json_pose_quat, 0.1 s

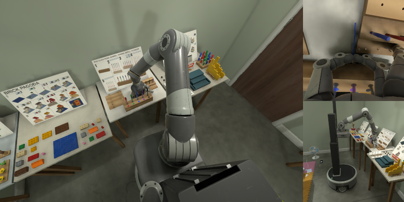R 600 32 792, 1 -4 -100, 21 -98 4, 0, tips 0 -11 157, 30 114 165, 0 8 160, -30 116 164. Base. Head -20 58. Camera 5 133 1650, 50 -18 -85, -34 -94 0
{"arm": {"position": [0.600, 0.032, 0.792], "rotation": [0.020, 0.994, 0.106, 0.003], "gripper": 0.000, "thumb": [0.000, -0.011, 0.157], "index": [0.030, 0.114, 0.165], "middle": [0.000, 0.008, 0.160], "ring": [-0.030, 0.116, 0.164]}, "base": [0.000, 0.000, 0.000], "head": [-0.347, 1.013]}

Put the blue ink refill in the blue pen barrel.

{"arm": {"position": [0.599, 0.031, 0.801], "rotation": [0.015, 0.994, 0.106, 0.001], "thumb": [0.000, -0.009, 0.156], "index": [0.030, 0.111, 0.168], "middle": [0.000, 0.003, 0.157], "ring": [-0.030, 0.116, 0.163]}}
